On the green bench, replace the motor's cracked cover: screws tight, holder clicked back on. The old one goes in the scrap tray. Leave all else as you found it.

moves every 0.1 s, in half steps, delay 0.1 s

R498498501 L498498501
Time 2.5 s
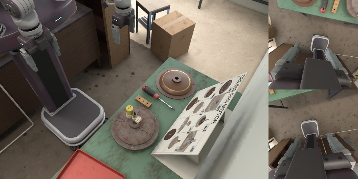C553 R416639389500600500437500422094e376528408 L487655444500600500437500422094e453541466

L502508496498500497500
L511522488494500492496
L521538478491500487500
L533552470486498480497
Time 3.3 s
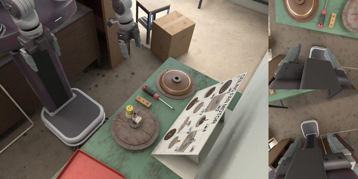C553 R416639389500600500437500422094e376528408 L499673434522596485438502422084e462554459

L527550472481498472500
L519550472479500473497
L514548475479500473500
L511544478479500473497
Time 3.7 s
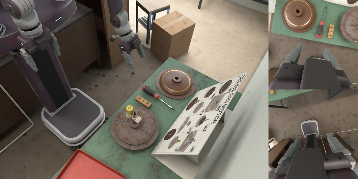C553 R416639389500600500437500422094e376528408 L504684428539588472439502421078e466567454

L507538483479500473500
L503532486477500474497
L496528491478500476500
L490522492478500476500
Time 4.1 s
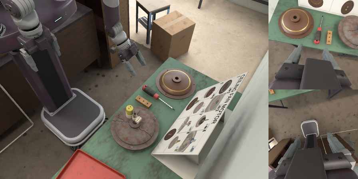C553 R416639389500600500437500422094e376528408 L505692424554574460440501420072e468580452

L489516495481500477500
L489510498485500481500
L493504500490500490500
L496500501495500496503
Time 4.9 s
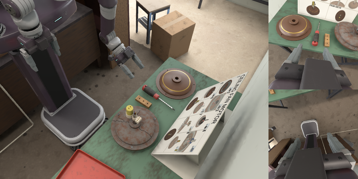C553 R416639389500600500437500422094e376528408 L503695424563562453440500420070e468590450

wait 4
L497498502
L497496502
hold
hold
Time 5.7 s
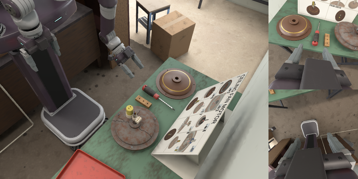C553 R416639389500600500437500422094e376528408 L503694424563562453440500420070e468590451

L497500499499500498503
L501504497495502493500
L502508496492502489493
L504512492487502485500
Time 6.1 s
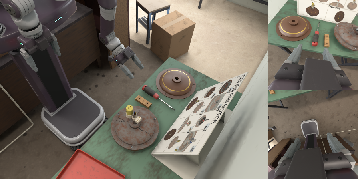C553 R416639389500600500437500422094e376528408 L504696423565558450439500421066e468593451

L506516491484504480497
L506520491481504477500
L506520491481504477497
L506520491480504478500
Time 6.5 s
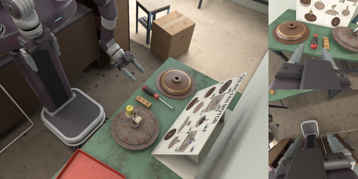C553 R416639389500600500437500422094e376528408 L505700421571541442437500422060e468608451

L504520492478504476497
L504520492480504475500
L504520492481504477497
L505522494481504477500
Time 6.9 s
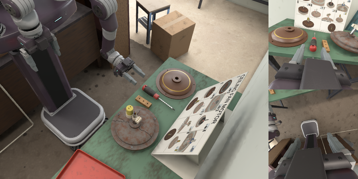C553 R416639389500600500437500422094e376528408 L507705419574519436435500424054e466625454

L505524494482504478500
L503526493487504485500
L504524495
L502514496
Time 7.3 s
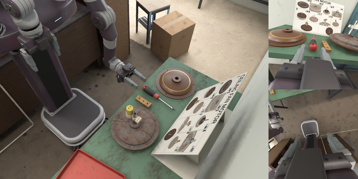C553 R416639389500600500437500422094e376528408 L508710417574505433433500426054e463639458

L500502500500500500503
hold
L498498501500500500495
hold
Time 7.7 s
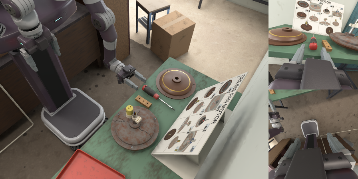C553 R416639389500600500437500422094e376528408 L509711417574505433433500426052e463640458

hold
L507498493
L516498481
L527500472
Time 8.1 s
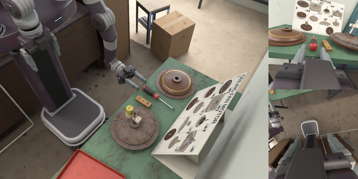C553 R416639389500600500437500422094e376528408 L510711415574505433433500426052e463640457

L533500467
L536500465
L538500467
L531500474
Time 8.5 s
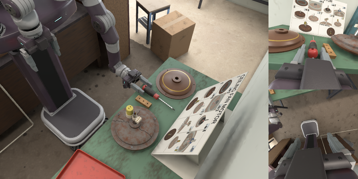C553 R416639389500600500437500422094e376528408 L518711407574504433433500426052e463642456

L521498481
L509498489
hold
hold
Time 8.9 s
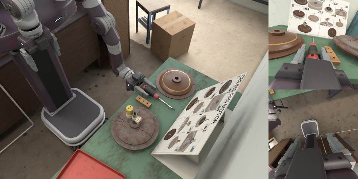C553 R416639389500600500437500422094e376528408 L521711405574505433433500426052e463643455

L498498501500500500460
L500498500500500500460
L500498500500500500460
L498498501500500500490
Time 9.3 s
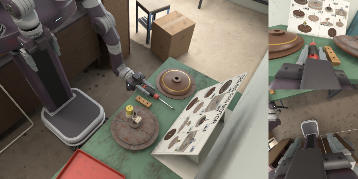C553 R416639389500600500437500422094e376528408 L521711404574505433433500426033e463643455

L498498501500500500490
L498498501500500500490
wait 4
L497482502
L493462505
L490438507500500500500
L485426513501498502500
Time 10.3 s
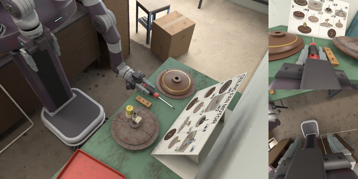C553 R416639389500600500437500422094e376528408 L521707405574506433433500426033e465634453

L478428528508494509500
L471436539514490517500
L467440547516488520500
L467444550518488522500
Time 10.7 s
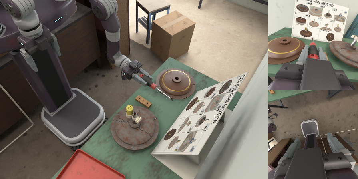C553 R416639389500600500437500422094e376528408 L515693412576518438437499423033e467611451

L469446551519492523500
L470448548520494525500
L470450545520494525500
L469454543518494526500
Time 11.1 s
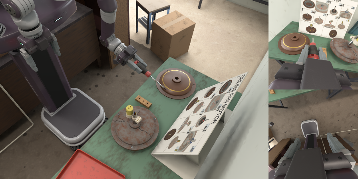C553 R416639389500600500437500422094e376528408 L508682422574541446441500419033e466587453

L473454541518496526500
L475456542518496526500
L474458540518494526500
L473462538519494528500
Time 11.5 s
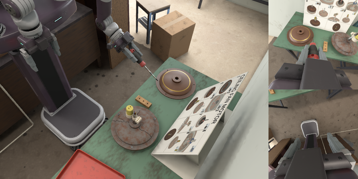C553 R416639389500600500437500422094e376528408 L503673431565561455444500417033e462567459

L476462536519496528500
L478464535517496527500
L478464532517494527500
L478466532518494529500
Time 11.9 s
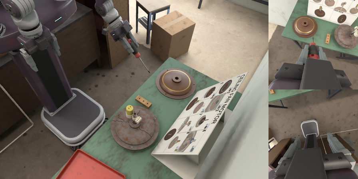C553 R416639389500600500437500422094e376528408 L498666438553578467447500415033e456551465

L478470532518494529500
L480472531518496529500
L482474530518496529500
L483478531517494527500
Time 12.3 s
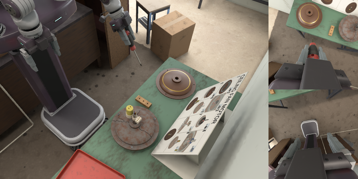C553 R416639389500600500437500422094e376528408 L494660445535591479450500414033e451542470

Re500502500 L482482530517494527500e505480507
L482484527516496530500
L482488527516496530500
L483492524515496529500
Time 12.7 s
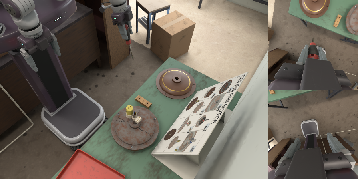C553 R416639389500600500437500422094e376528408 L490657451515598491453500412033e453539471

L485494520513496522500
L489494515509496516500
L492496510504498509500
hold
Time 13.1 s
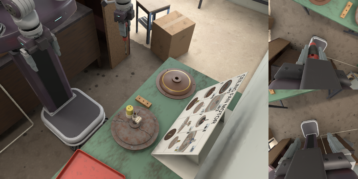C553 R416639389500600500437500422094e376528408 L488656454501600500455500411033e455539471

hold
hold
B503499500
B511498500
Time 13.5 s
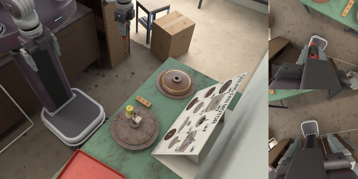C553 R416639389500600500437500422094e376528407 L488656454500600500455500411033e455540471

B522495500
B534492500
B544490500
B552488500
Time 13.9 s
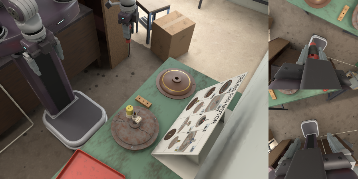C553 R424639379500600500437500422094e385528397 L496656444500600499455500411033e463540460

B558487500
B561486500
B562486500
B560487501
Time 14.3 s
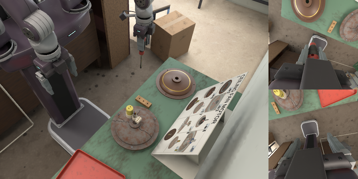C553 R441639357500600500437500422094e401528376 L513656423500600500455500411033e479540440

B555488501
B548489500
B540491500
B529493500
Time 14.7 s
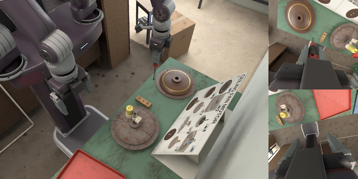C553 R454639340500600500437500422094e414528360 L526656406500600500455500411033e493539423

B517496500
hold
hold
R496498505
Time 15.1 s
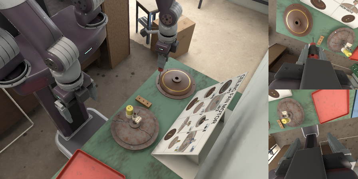C553 R456639337500600500437500422094e416527356 L528656403500600500455500411033e495539420

L500498500
hold
hold
hold
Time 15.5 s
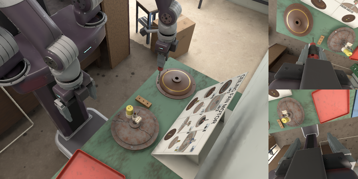C553 R457639337500600500437500422094e417528356 L529656403500600500455500411033e496539420

hold
hold
hold
R505502504500494500500
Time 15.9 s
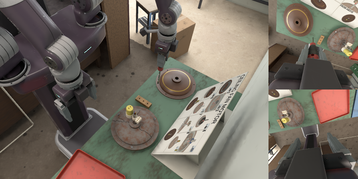C553 R456639338500600500437500422094e417528356 L528656403500600500455500411033e495539420

R515506507500486500500
R522510511500476500500
R526512513500470500500
R527512515500468500500
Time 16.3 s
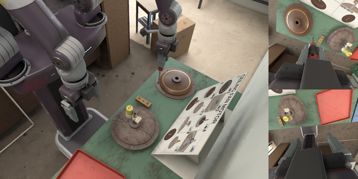C553 R461641339499600500450500413094e422529356 L529656403500600500455500411033e495539420

R529512517501468497500
R529514517501466497500
R529516517500468500500
R530516516500468500500
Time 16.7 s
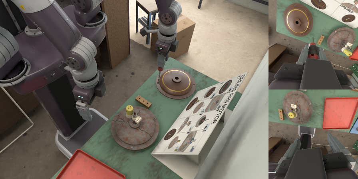C553 R468645343499600500473500404094e428532356 L529656403500600500455500411033e495539420

R529514514502468499497
R528514512501468497500
R526514513501468497500
R526516516500468500500
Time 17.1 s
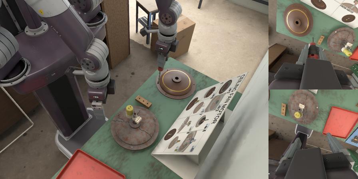C553 R474648346500600500497500400091e434535356 L529656403500600500455500411033e495539420

R529516517500468500500
R530514516500466500500
R531514513501466497500
R531516513501468497500
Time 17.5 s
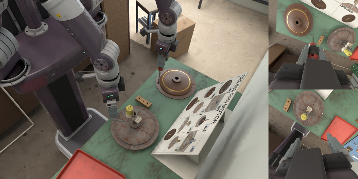C553 R481652349499600500522500402091e440539357 L529656403500600500455500411033e495539420

R529516514502468499500
R527514515500468500500
R527514515499468498500
R527514515501468497500
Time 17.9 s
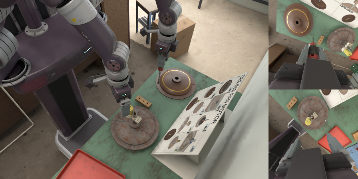C553 R488656352499600500544500410091e446543359 L529656403500600500455500411033e495539420

R528516512502468499497
R526522513500468500500
R522530514500468500500
R521536512501468497500
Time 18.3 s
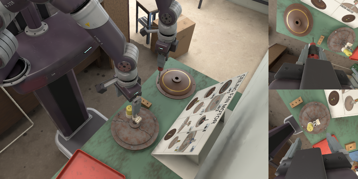C553 R494661355499600500564501424088e451549360 L529656403500600500455500411033e495539420

R520542511501470497500
R513540508499476498500
R507534503500482500500
R500520500
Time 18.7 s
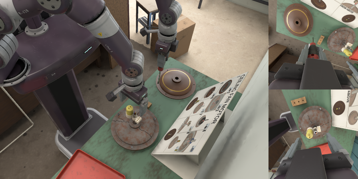C553 R498669357499600500578501437088e457556361 L529656403500600500455500411033e495539420

R497506499501498497500
hold
R497498499
R497498499500500500500
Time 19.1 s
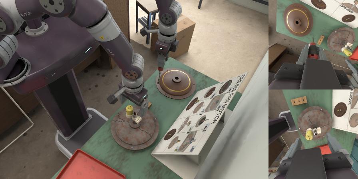C553 R498670356500600500578500438088e457556361 L529656403500600500455500411033e495539420

hold
R498504501500500500503
R498514501
R497528499500500500494
R497540499
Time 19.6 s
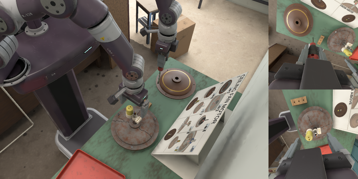C553 R498673357500600500578500438091e459559360 L529656403500600500455500411033e495539420

R497548499500500500496
R497552499
R496546498
R496534498
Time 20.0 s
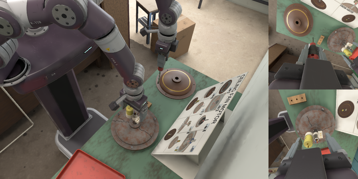C553 R498683356499600500578501438083e463567360 L529656403500600500455500411033e495539420

R497520499
hold
R496500501499500498503
R496498501499500498460
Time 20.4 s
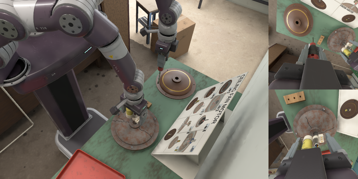C553 R498687356499600500578500438083e464569360 L529656403500600500455500411033e495539420

R497498499500500500460
R499498498502500499460
R497498499502500499490
R497498499500500500490
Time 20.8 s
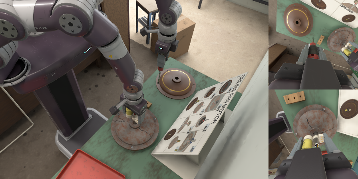C553 R498687356500600500578500438068e464569360 L529656403500600500455500411033e495539420

R497498499500500500490
hold
hold
hold
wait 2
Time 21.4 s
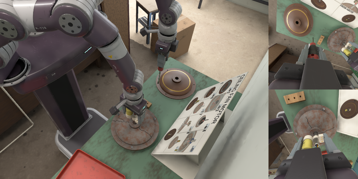C553 R498687356500600500578500438068e464569360 L529656403500600500455500411033e495539420

hold
R496496501
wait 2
R496494501
R496492501
R497488499
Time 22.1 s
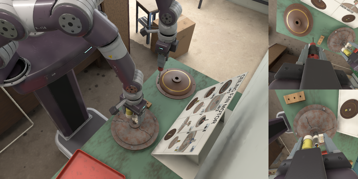C553 R498687356500600500578500438068e463568360 L529656403500600500455500411033e495539420

R497490499
R496492498
R496492498
R496492498
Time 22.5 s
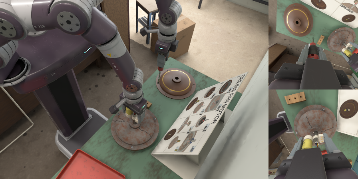C553 R498685356500600500578500438068e463567360 L529656403500600500455500411033e495539420

R497492499
R496492501
R494492499
R496494498
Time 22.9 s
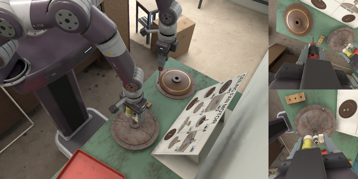C553 R497684356500600500578500438068e462566360 L529656403500600500455500411033e495539420

hold
hold
hold
R497488499
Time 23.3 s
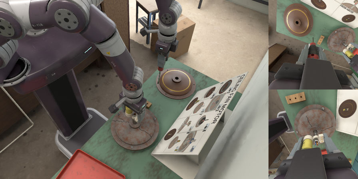C553 R497684356500600500578500438068e462566360 L529656403500600500455500411033e495539420

R497478499
R497470499
R497466499
R497462499
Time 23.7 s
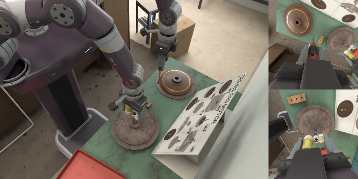C553 R498678356500600500578500438068e460562360 L529656403500600500455500411033e495539420

R497462499
R496464498
R491470497
R472478488
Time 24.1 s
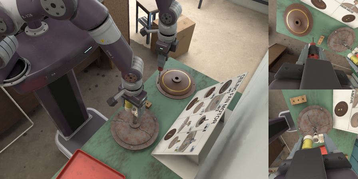C553 R497671356500600500578500438068e457556360 L529656403500600500455500411033e495539420

R454488479
R440498469
R433504463
R432506462
